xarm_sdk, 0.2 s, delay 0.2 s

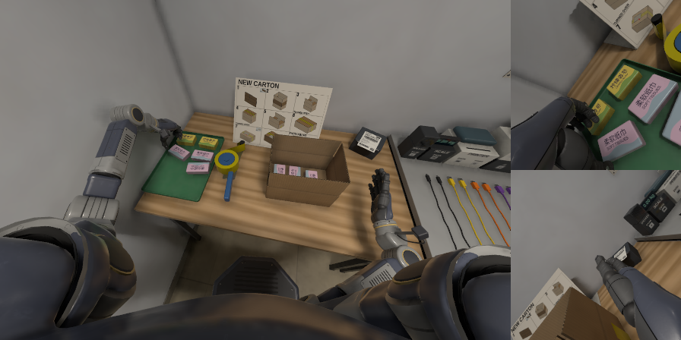R 409 -325 933, 73 68 0, 68 -73 0, 29, tips 55 104 75, 26 143 96, 5 153 102, -18 145 97, -40 123 85. L 609 403 876, -1 17 -99, -92 38 7, 62, tips 15 -9 125, 21 -85 126, 4 -86 126, -12 -86 122, -27 -88 109. Base. Head 3 56. Camera 104 6 1436, 56 3 -83, 6 -100 0
right.set_servo_cartesian([408.7, -324.8, 933.2, -165.7, -89.9, 28.8])
right.set_gripper_position(260)
right.move_thumb(54.9, 103.6, 74.8)
right.move_index(26.5, 143.1, 96.4)
right.move_middle(4.8, 152.8, 102.2)
right.move_ring(-17.6, 145.2, 97.1)
right.move_little(-40.0, 122.7, 85.4)
left.set_servo_cartesian([608.6, 403.0, 875.8, 175.9, 8.7, -112.9])
left.set_gripper_position(548)
left.move_thumb(14.8, -8.6, 124.9)
left.move_index(21.2, -85.2, 125.8)
left.move_middle(3.6, -85.7, 125.7)
left.move_ring(-12.5, -85.8, 121.6)
left.move_little(-27.3, -88.4, 109.1)
base.move(0.0, 0.0, 0.0)
head.move(3.5, 56.1)

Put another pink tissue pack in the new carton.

right.set_servo_cartesian([408.6, -325.0, 933.2, 33.2, -90.0, 190.0])
right.set_gripper_position(259)
right.move_thumb(54.7, 104.0, 74.7)
right.move_index(26.5, 143.5, 97.2)
right.move_middle(4.6, 152.9, 102.2)
right.move_ring(-17.5, 144.8, 97.5)
right.move_little(-39.9, 122.6, 85.5)
left.set_servo_cartesian([609.9, 403.8, 851.0, 176.1, 9.2, -112.9])
left.set_gripper_position(551)
left.move_index(21.2, -85.0, 125.8)
left.move_middle(3.6, -85.9, 125.7)
left.move_ring(-12.4, -86.0, 121.6)
left.move_little(-28.0, -88.5, 109.6)
base.move(0.1, 0.1, 0.0)
